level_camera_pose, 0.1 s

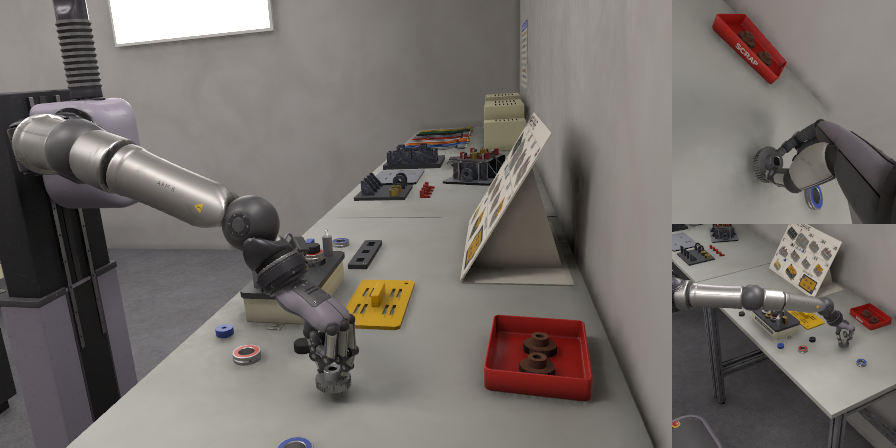R -30 342 615, 0 100 0, 82 0 -57, 8, tips 13 24 104, 13 53 105, 6 36 56, -8 34 50. Base. Camera 380, -2 25 97, 100 8 0
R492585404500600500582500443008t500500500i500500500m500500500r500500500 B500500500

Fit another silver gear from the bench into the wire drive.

R491576411500600500588500453000t501510497i501490497m500500499r500500499
